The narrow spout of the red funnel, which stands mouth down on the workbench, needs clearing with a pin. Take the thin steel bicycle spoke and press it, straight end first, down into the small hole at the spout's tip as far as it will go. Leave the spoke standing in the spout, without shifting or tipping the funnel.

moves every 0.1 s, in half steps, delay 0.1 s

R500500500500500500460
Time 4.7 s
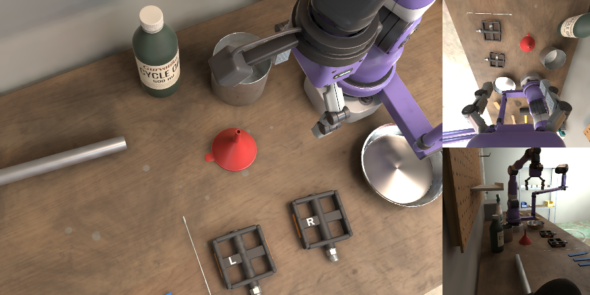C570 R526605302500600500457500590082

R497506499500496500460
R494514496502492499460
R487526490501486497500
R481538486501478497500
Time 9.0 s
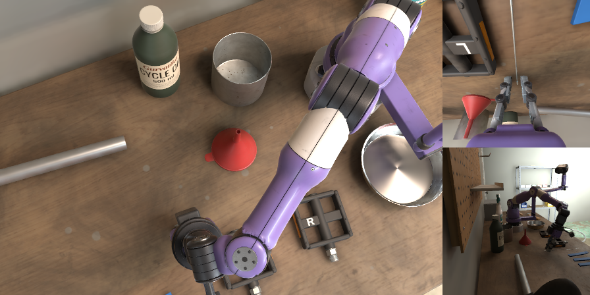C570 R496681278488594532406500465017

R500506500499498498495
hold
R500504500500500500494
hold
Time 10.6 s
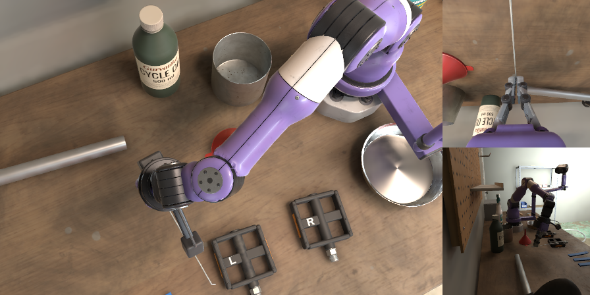C570 R482669296479594526417496445001

R500504574500474500500
R503522570500480500500
R498538559504492498500
R490544545506502498500
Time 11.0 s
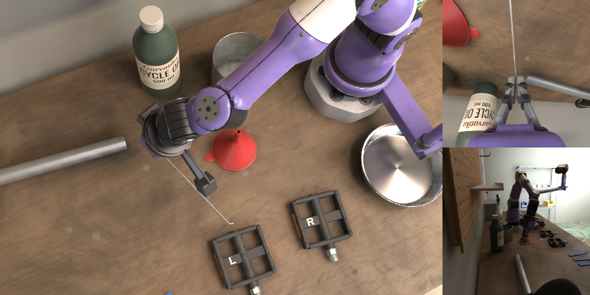C570 R481670314474594521430496428001

R490540528506506498500
R493532516
R497526508502502499500
R500518504500502500511
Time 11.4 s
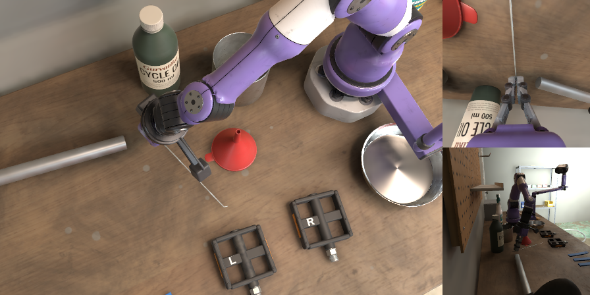C570 R479678319476594524428500430001

R500508500
R500502500
hold
hold
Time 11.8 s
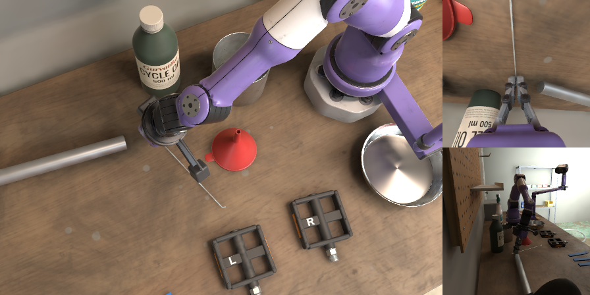C570 R479680320476594524428500431001

hold
R502500499
R505498496503500503500
R509496490509500507500
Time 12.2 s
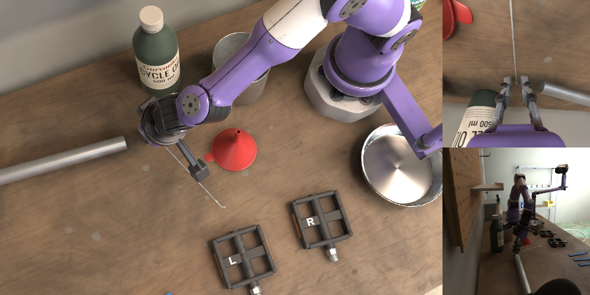C570 R479680320476594524428500431017

R517496482513500512500
R522496476518500517500
R527496472521500519500
R530496468524500522500
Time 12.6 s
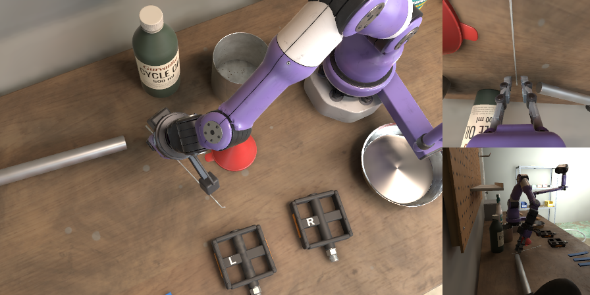C570 R483679316468589533428500431017

R531498466525500524500
R531500466524500522500
R529500471521500519500
R522500476515500515500
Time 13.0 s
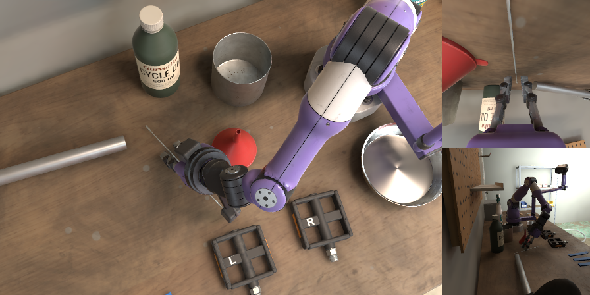C570 R490679309454574549428500431017

R515502485511500511500
R509504490508500508500
R504502494503500503500
hold
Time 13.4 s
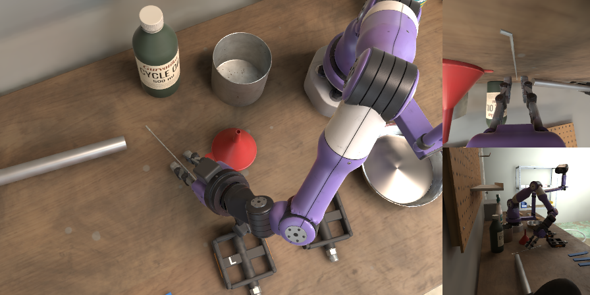C570 R493679305447565555428499431017

hold
R501506502
R499510503
R498510501
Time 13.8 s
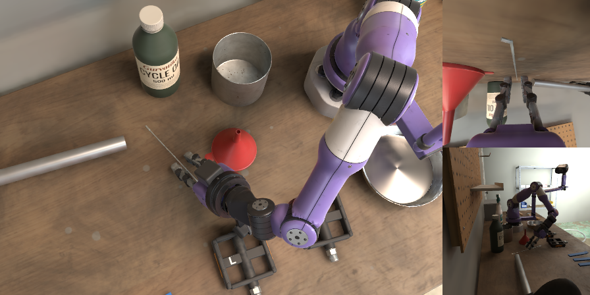C570 R494680305447564555428500431017

R499510498
hold
R500506500500500500491
R500506500499500498491
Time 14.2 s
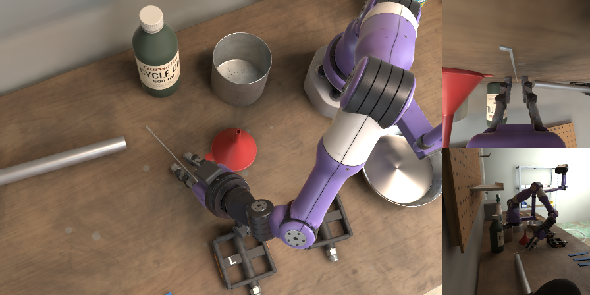C570 R493681305447564556427500431017

R500506500499500498491
hold
R500506500499500498494
hold
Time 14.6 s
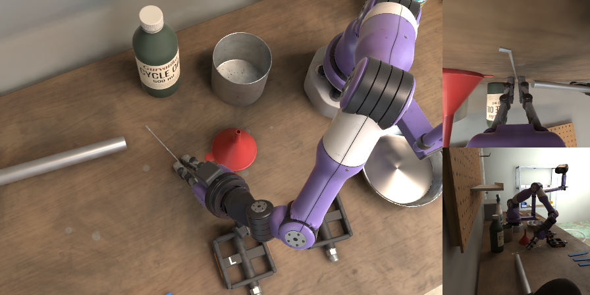C570 R493681305447564556427500431004

R500504500
hold
R500502500
R500490500498502501500
R503476501494504502500
R505468502489510505500
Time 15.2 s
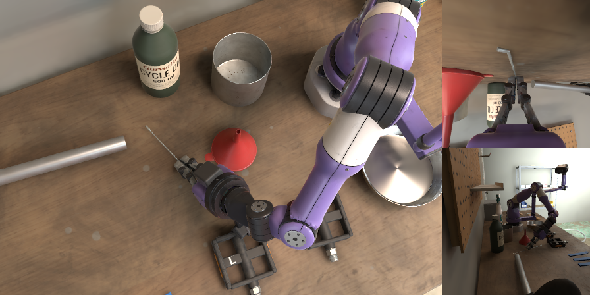C570 R493680305447564556427499432001

R507468501485516506500
R509470501482520509500
R510472503479522511500
R512474502477524512500
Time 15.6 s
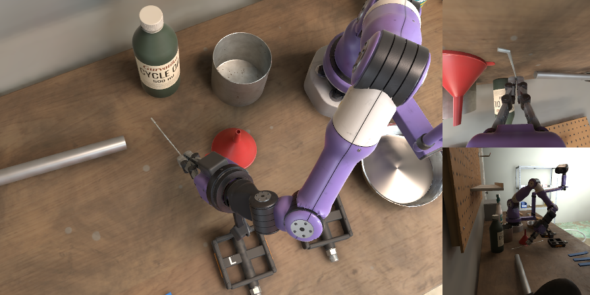C570 R495672305450569553419486443001

R512474502477524512500
R512474504477524512500
R512474504476524510500
R512474504476526510500
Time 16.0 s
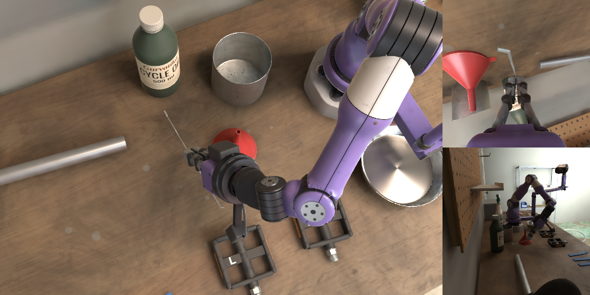C570 R498667305453573549413471459001

R512472504477526512500
R513470505477524512500
R515468505477524512500
R514468503477524512500
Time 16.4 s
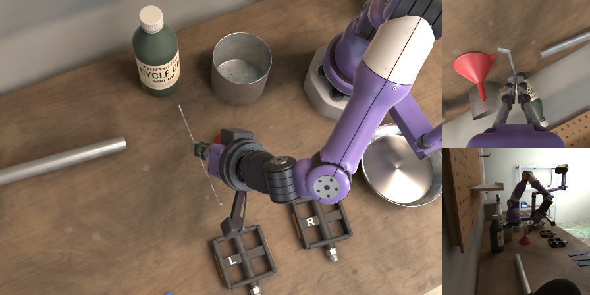C570 R501661306455578544411458483001

R514470503477524512500
R515470505477524512500
R515470505477524512500
R513472505477524512500
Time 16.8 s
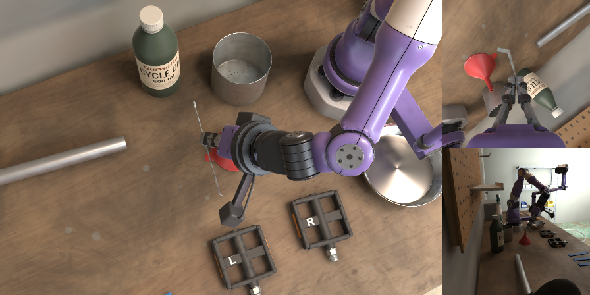C570 R504654307455581537414449508001

R513474505476524510500
R515474505476524510500
R514474503477524512500
R512474504477524512500
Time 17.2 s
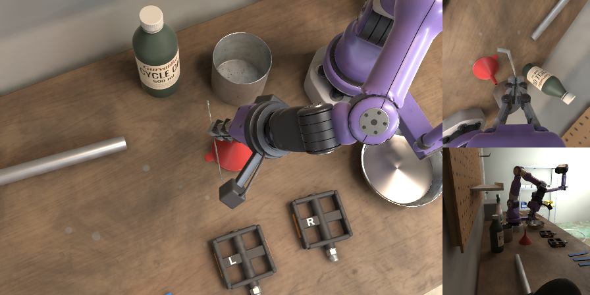C570 R507648308454584530422446533001

R511472506476524510500
R511472506476524510500
R512472504476522510500
R512470504476522510500
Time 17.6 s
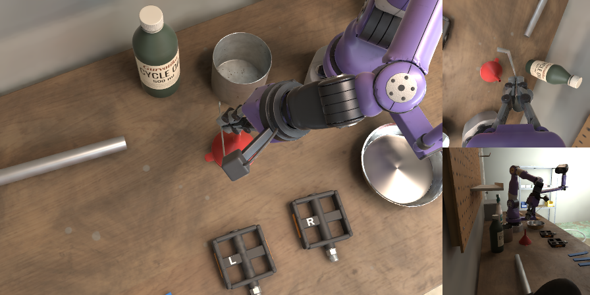C570 R510641309452585522435448556001

R511468506476524510500
R511470506474524511500
R511474506474524511500
R511478506476524510500
